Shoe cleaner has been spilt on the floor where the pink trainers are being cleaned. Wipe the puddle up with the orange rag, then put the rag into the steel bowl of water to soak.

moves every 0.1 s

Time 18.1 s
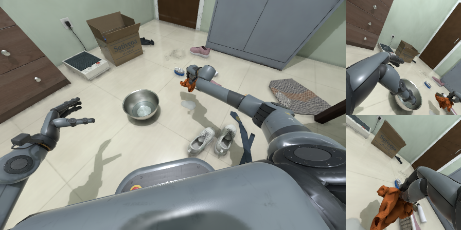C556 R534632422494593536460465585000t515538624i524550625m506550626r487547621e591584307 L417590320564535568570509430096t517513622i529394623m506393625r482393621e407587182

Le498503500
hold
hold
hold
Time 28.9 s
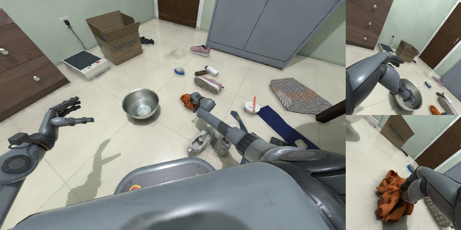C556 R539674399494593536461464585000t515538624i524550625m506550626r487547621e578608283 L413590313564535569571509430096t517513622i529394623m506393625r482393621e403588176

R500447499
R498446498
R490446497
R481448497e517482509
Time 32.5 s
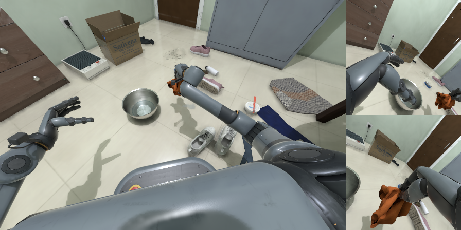C556 R507613391487592537478461589000t515538624i524550625m506550626r487547621e582600291 L413590313564535569571509430096t517513622i529394623m506393625r482393621e403587176

hold
hold
hold
hold
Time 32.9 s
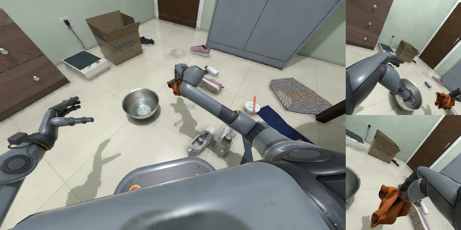C556 R507613391487592537478461589000t515538624i524550625m506550626r487547621e582600291 L413590313564535569571509430096t517513622i529394623m506393625r482393621e403587176

hold
hold
hold
hold
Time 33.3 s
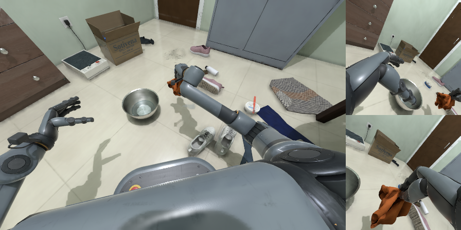C556 R507613391487592537478461589000t515538624i524550625m506550626r487547621e582600291 L413590313564535569571509430096t517513622i529394623m506393625r482393621e403587176

hold
hold
hold
hold
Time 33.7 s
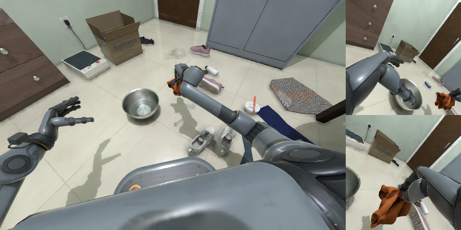C556 R507613391487592537478461589000t515538624i524550625m506550626r487547621e582600291 L413590313564535569571509430096t517513622i529394623m506393625r482393621e403587176

hold
hold
hold
hold
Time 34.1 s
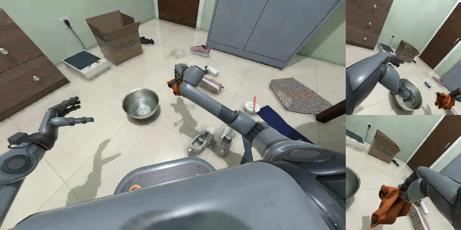C556 R507613391487592537478461589000t515538624i524550625m506550626r487547621e582600291 L413590313564535569571509430096t517513622i529394623m506393625r482393621e403587176

hold
hold
hold
hold
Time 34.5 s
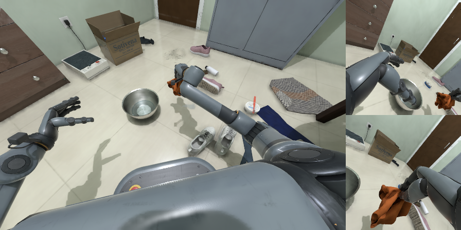C556 R507613391487592537478461589000t515538624i524550625m506550626r487547621e582600291 L413590313564535569571509430096t517513622i529394623m506393625r482393621e403587176

hold
hold
hold
hold
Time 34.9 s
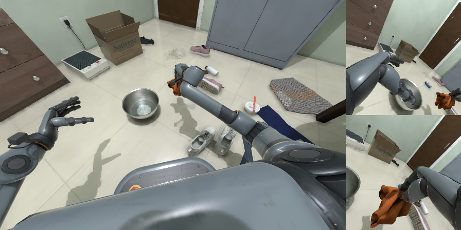C556 R507613391487592537478461589000t515538624i524550625m506550626r487547621e582600291 L413590313564535569571509430096t517513622i529394623m506393625r482393621e403587176

hold
hold
hold
hold
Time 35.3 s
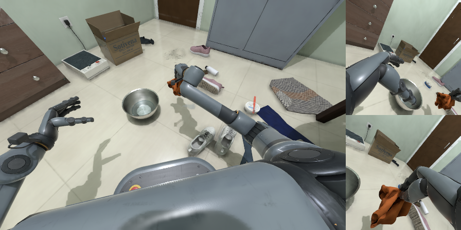C556 R507613391487592537478461589000t515538624i524550625m506550626r487547621e582600291 L413590313564535569571509430096t517513622i529394623m506393625r482393621e403587176

hold
R508509497500499499500
R517520494500497498500
R525531489500496497500
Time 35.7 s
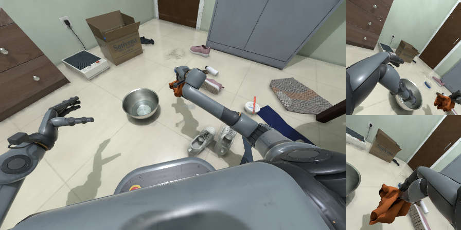C556 R511618390488592537475461589000t515538624i524550625m506550626r487547621e586601288 L413590313564535569571509430096t517513622i529394623m506393625r482393621e403587176

R530536486500495496500
R531539485500495495500
R532541485500495495500
R531543488500495496500
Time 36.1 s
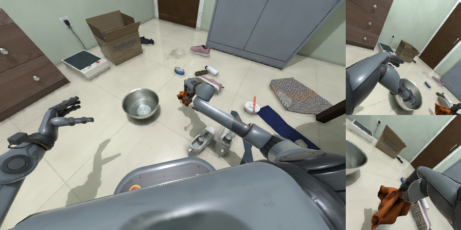C556 R524635383492593536466463587000t515538624i524550625m506550626r487547621e595602277 L413590313564535569571509430096t517513622i529394623m506393625r482393621e403587176

R529544490500495496500
R525545492500497497500
R520545494
R511545496
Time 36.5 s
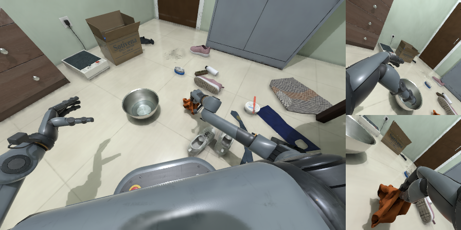C556 R535655380494593536460465585000t515538624i524550625m506550626r487547621e597604269 L413590313564535569571509430096t517513622i529394623m506393625r482393621e403587176

R503545497
R500543498
R501539499
R501533499
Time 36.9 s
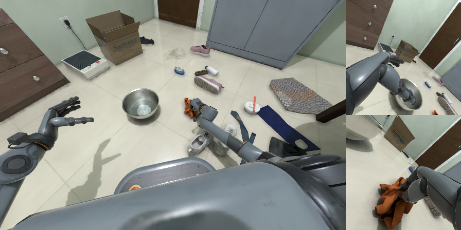C556 R537674379494593536460465585000t515538624i524550625m506550626r487547621e586612265 L413590313563535569571509430096t517513622i529394623m506393625r482393621e403587176

R500526499
R501518500
R503511500
R507505501
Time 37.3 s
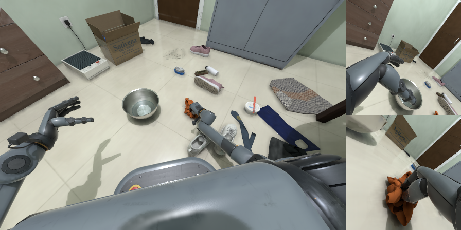C556 R537682379494593536460464585000t515539623i524550625m506550626r487547621e580615264 L413590313564535569571509430096t517513622i529394623m506393625r482393621e403587176

R511503502
R514502504
R516502506
R517502510
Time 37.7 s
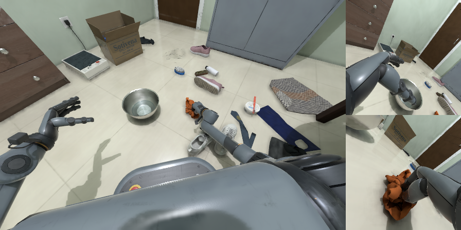C556 R542682381493593536460464585000t515539623i524550625m506550626r487547621e583614266 L413590313564535569571509430096t517513622i529394623m506393625r482393621e403588176

R515502514
R507503516
R496503516
R486504512
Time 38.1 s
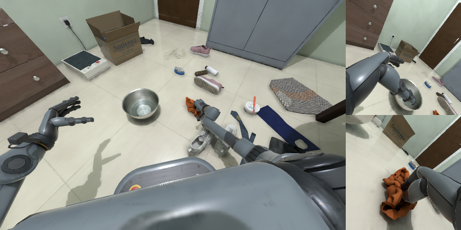C556 R545682387494593536461465585000t515539623i524550625m506550626r487547621e582612273 L413590314564535569571509430096t517513622i529394623m506393625r482393621e403587176

R479505507
R476505501
R474504497500499500500
R475504493
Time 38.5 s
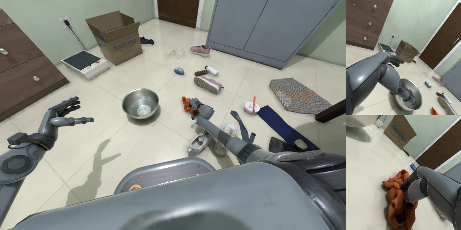C556 R535682389494593536460465584000t515539623i524550625m506550626r487547621e576614274 L413590313563535569571509430096t517513622i529394623m506393625r482393621e403587176

R478504489
R485503484
R494503482
R507503486
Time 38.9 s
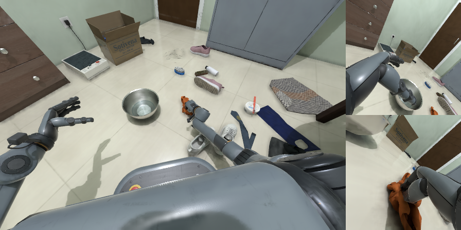C556 R529682383494593536460464584000t515539623i524550625m506550626r487547621e573616269 L413590313563535569571509430096t517513622i529394623m506393625r482393621e403587176

R517503492
R524502498
R525502502 L500500500
R525502506 L500500500
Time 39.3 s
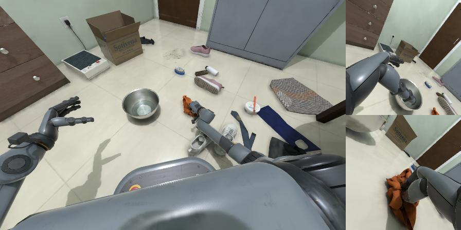C556 R537682382493593536460464584000t515539623i524550625m506550626r487547621e579615267 L413590313564535569571509430096t517513622i529394623m506393625r482393621e403587176

R523502509
R519502513
R514502516
R503502516
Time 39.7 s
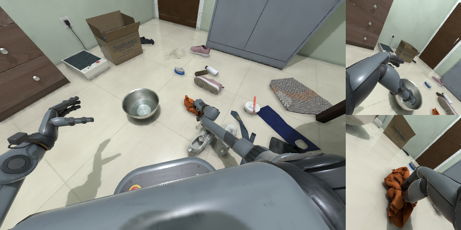C556 R545682387493593536460464584000t515539623i524550625m506550626r487547621e582612273 L413590313564535569571509430096t517513622i529394623m506393625r482393621e403587176

R491502514
R482503510
R478503505
R477503500 L501500501
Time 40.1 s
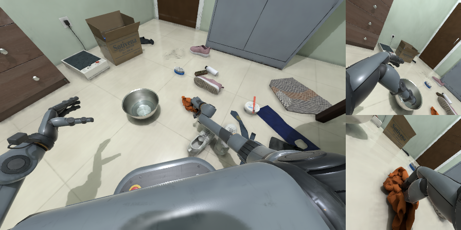C556 R538682392494593536460465584000t515539623i524550625m506550626r487547621e576612277 L413590313563535569571509430096t517513622i529394623m506393625r482393621e403587176

R476503496 L500500500
R476502494e486506496 L500500500
R477502491e489505493
R482502486
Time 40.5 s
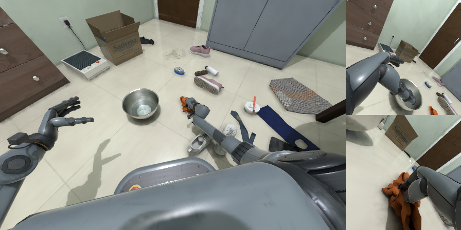C556 R529682390494593536460465584000t515539623i524550625m506550626r487547621e571614276 L413590313563535569571509430096t517513622i529394623m506393625r482393621e403587176

R490502483
R502502485
R515502490
R522502496 L500500500
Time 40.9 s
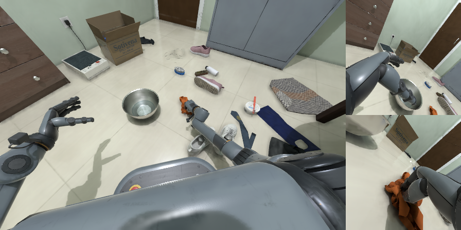C556 R529682384494593536460464584000t515539623i524550625m506550626r487547621e573616270 L413590313564535569571509430096t517513622i529394623m506393625r482393621e403587176

R523502500
R523502504
R525502507
R524502509
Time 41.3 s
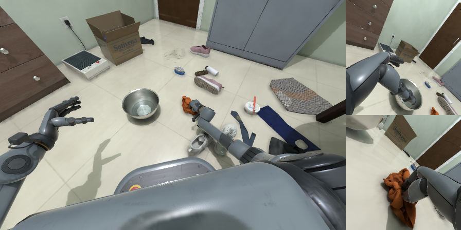C556 R538682386493593536460464584000t515539623i524550625m506550626r487547621e579614271 L413590313564535569571509430096t517513622i529394623m506393625r482393621e403588176

R520502511
R513501516
R505501518
R493501515
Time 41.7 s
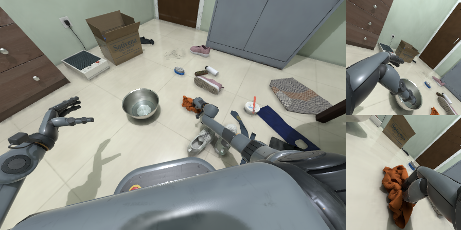C556 R544682392494593536460465584000t515539623i524550625m506550626r487547621e580611278 L413590313564535569571509430096t517513622i529394623m506393625r482393621e403587176

R483501510
R478500506
R477500502
R478500499
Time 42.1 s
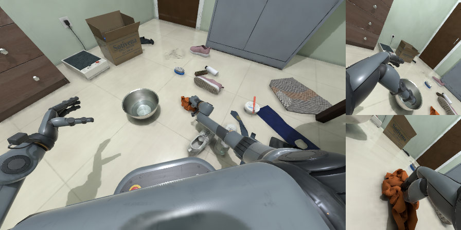C556 R535682395494593536460465584000t515539623i524550625m506550626r487547621e573612280 L413590313563535569571509430096t517513622i529394623m506393625r482393621e403587176

R481501497
R489501498
R496501499
hold
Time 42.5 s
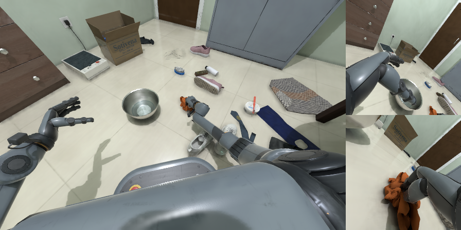C556 R530682394494593536460465584000t515539623i524550625m506550626r487547621e570613280 L413590313563535569571509430096t517513622i529394623m506393625r482393621e403587176

hold
hold
hold
hold
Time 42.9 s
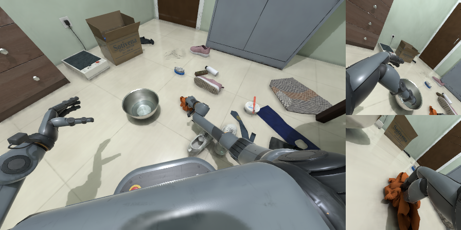C556 R530682394494593536460465584000t515539623i524550625m506550626r487547621e570613280 L413590313563535569571509430096t517513622i529394623m506393625r482393621e403588176

hold
hold
hold
hold
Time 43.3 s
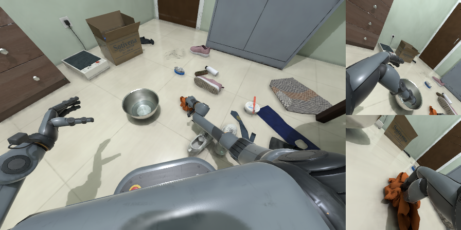C556 R530682394494593536460465584000t515539623i524550625m506550626r487547621e570613280 L413590313563535569571509430096t517513622i529394623m506393625r482393621e403587176

hold
hold
hold
R494502497
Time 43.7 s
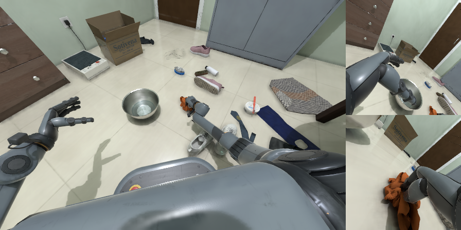C556 R530682394494593536460465584000t515539623i524550625m506550626r487547621e570613280 L413590313563535569571509430096t517513622i529394623m506393625r482393621e403587176

R488502495500501500500
R485503491
R486503488
R494504485
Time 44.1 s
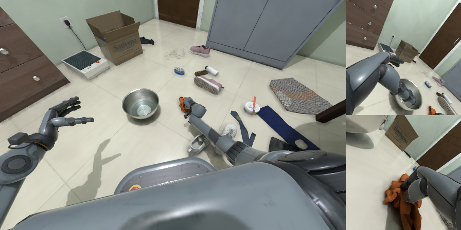C556 R524682391494593536460464585000t515539623i524550625m506550626r487547621e566615276 L413590313564535569571509430096t517513622i529394623m506393625r482393621e403587176

R504504485
R514504488
R521503494
R525503499
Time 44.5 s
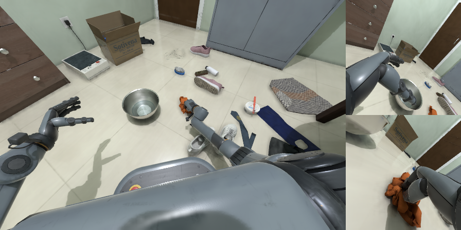C556 R529682387494593536460464585000t515539623i524550625m506550626r487547621e571616272 L413590313564535569571509430096t517513622i529394623m506393625r482393621e403588176

R525504502
R524504504
R524505506
R525505509
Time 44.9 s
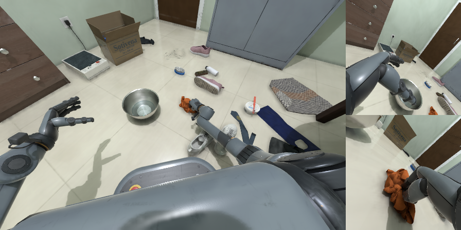C556 R538682389494593536461464585000t515539623i524550625m506550626r487547621e576614273 L413590313564535569571509430096t517513622i529394623m506393625r482393621e403588176

R524505511
R516505513
R507504515
R494504512
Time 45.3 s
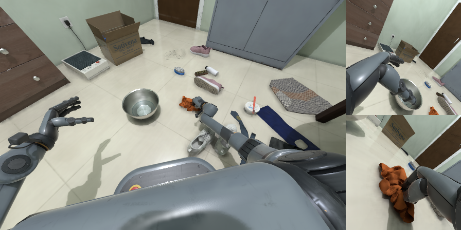C556 R543682394494593536461464585000t515539623i524550625m506550626r487547621e578611279 L413590314564535569571509430096t517513622i529394623m506393625r482393621e403588176

R484503507
R478503502t506528487
R477503499
R476504496
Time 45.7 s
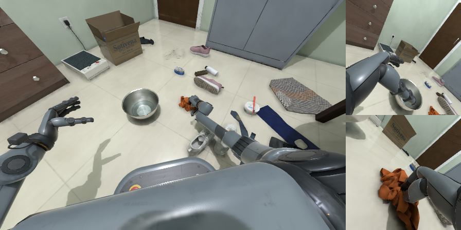C556 R535682396494593536460465585000t515539623i524550625m506550626r487547621e571612281 L413590313563535569571509430096t517513622i529394623m506393625r482393621e403587176

R476504494
R478504492
R481504490
R487504485
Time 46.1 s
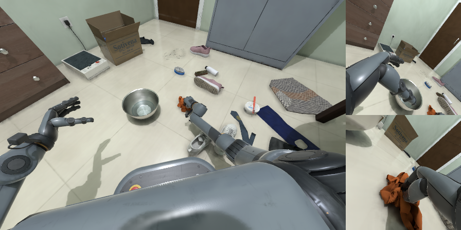C556 R526682393494593536460464585000t515539623i524550625m506550626r487547621e566615278 L413590313563535569571509430096t517513622i529394623m506393625r482393621e403588176

R496504482e505505485
R507503486e514502489
R516499492e519499493
R514483497e527494497
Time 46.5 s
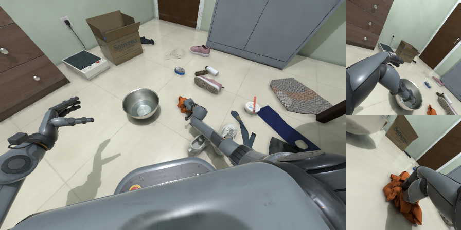C556 R527682388494593536461465585000t515539623i524550625m506550626r487547621e571616273 L413590313564535569571509430096t517513622i529394623m506393625r482393621e403587176

R505463500 L500500500
R501450501 L500500500
R499446499
R496445500
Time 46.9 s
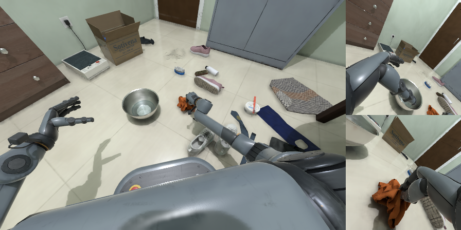C556 R529662387494593536461464585000t515539623i524550625m506550626r487547621e585609274 L413590313564535569571509430096t517513622i529394623m506393625r482393621e403588176

R492445501
R486447503500501501500
R480451503500502502500
R476453504499504504500e496492517
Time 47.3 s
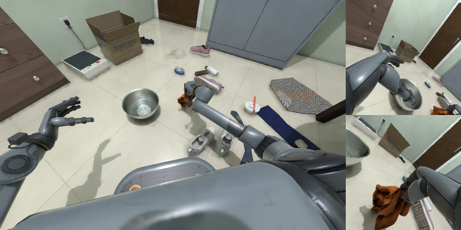C556 R523639388493593536463464585000t515539623i524550625m506550626r487547621e590604279 L413590313564535569571509430096t517513622i529394623m506393625r482393621e403587176

R474454503499505505500
R470458501500506506500
R467463499500506506500
R472470500500505504500
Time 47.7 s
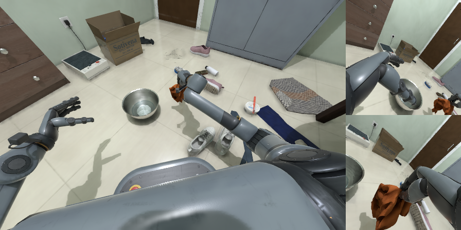C556 R510621389488592536473462588000t515539623i524550625m506550626r487547621e583604286 L413590313564535569571509430096t517513622i529394623m506393625r482393621e403588176

R480478501500504503500
R490489501
hold
R500500500
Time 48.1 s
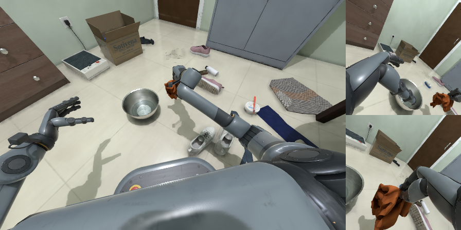C556 R504615389487592537478461589000t515539623i524550625m506550626r487547621e579604289 L413590313564535569571509430096t517513622i529394623m506393625r482393621e403588176

hold
hold
hold
hold
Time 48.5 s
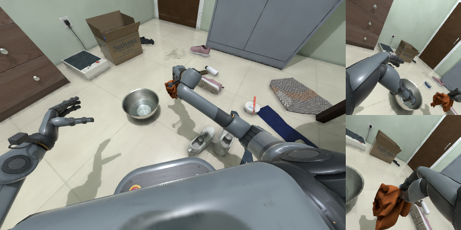C556 R504615389487592537477461589000t515539623i524550625m506550626r487547621e579604289 L413590313564535569571509430096t517513622i529394623m506393625r482393621e403588176

hold
hold
hold
hold
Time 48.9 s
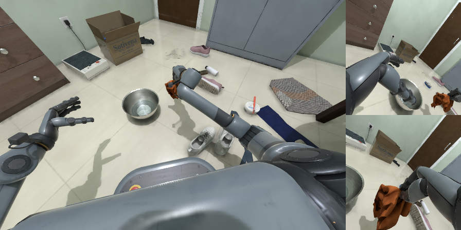C556 R504615389487592537477461589000t515539623i524550625m506550626r487547621e579604289 L413590313564535569571509430096t517513622i529394623m506393625r482393621e403588176

hold
hold
hold
hold
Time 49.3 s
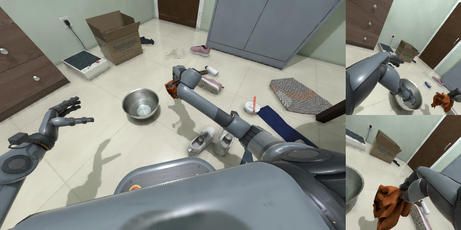C556 R504615389487592537477461589000t515539623i524550625m506550626r487547621e579604289 L413590313564535569571509430096t517513622i529394623m506393625r482393621e403588176

hold
hold
hold
hold
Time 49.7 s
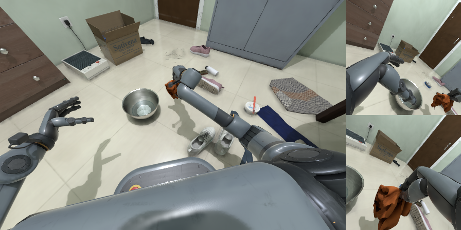C556 R504615389487592537477461589000t515539623i524550625m506550626r487547621e579604289 L413590313564535569571509430096t517513622i529394623m506393625r482393621e403588176

hold
hold
hold
hold
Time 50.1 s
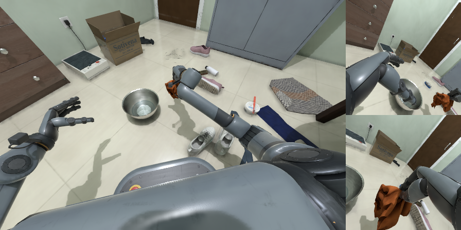C556 R504615389487592537477461589000t515539623i524550625m506550626r487547621e579604289 L413590313564535569571509430096t517513622i529394623m506393625r482393621e403588176

hold
hold
hold
hold
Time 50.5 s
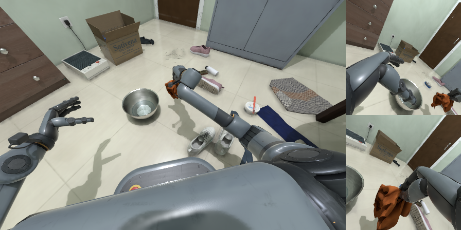C556 R504615389487592537477461589000t515539623i524550625m506550626r487547621e579604289 L413590313564535569571509430096t517513622i529394623m506393625r482393621e403588176

hold
hold
hold
R492490499500497500500
